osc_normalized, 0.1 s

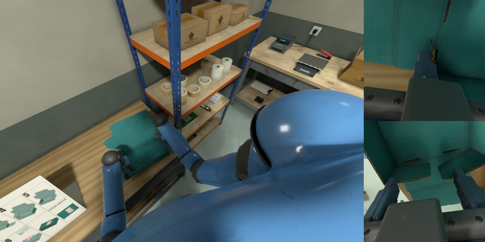R 500 -150 85, 0 0 -100, 100 -3 0, 92. L 475 128 57, 14 0 -99, 2 -100 0, 0. Base. Camera 89 -36 872, 51 -30 -81, -51 -86 0

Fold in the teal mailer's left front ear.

[0.000, 0.000, 0.000, 0.000, 0.000, 0.000, -0.99, 0.003, -0.084, -0.001, 0.003, 0.026, 0.001, 0.99, 0.000, 0.000, 0.000]
